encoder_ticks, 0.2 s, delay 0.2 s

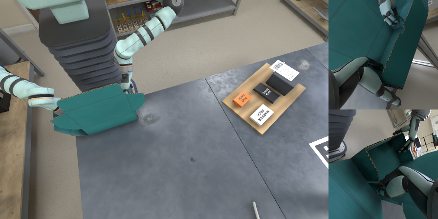R joints 37 28 -50 83 73 -68 -34, 456 -76 799, 26 -17 -95, -3 98 -18, 0, tips 13 33 104, 18 42 105, 5 43 104. L joints 33 49 -73 113 162 69 -134, 381 149 799, 11 10 -99, -92 40 -6, 81, tips 13 11 103, 18 -89 104, 2 -89 105. Torso joints 325. Base. Camera 868 176 1483, -46 14 -88, 31 95 -2
2470,2367,1477,2997,2883,1278,1661,0,13,33,104,18,42,105,5,43,104,2421,2605,1213,3336,3892,2828,524,81,13,11,103,18,-89,104,2,-89,105,325,0,0,2048

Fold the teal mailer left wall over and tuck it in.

2468,2366,1475,2982,2882,1282,1649,0,17,65,86,15,21,93,4,35,100,2495,2630,1129,3333,3914,2788,603,74,13,1,105,18,-85,105,2,-83,106,325,0,0,2048
